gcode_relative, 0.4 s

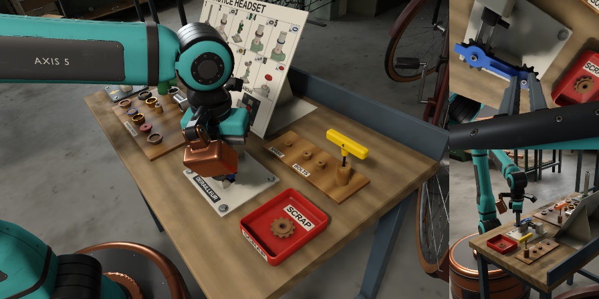R 478 18 881, 0 0 -100, 88 -47 0, 14. Camera 444 -429 1291, 7 77 -64, 96 -22 -15

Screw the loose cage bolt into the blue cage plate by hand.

G91 G1 X-0.5 Y-0.2 Z0.2 A0.1 B0.2 C47.0 S14.0
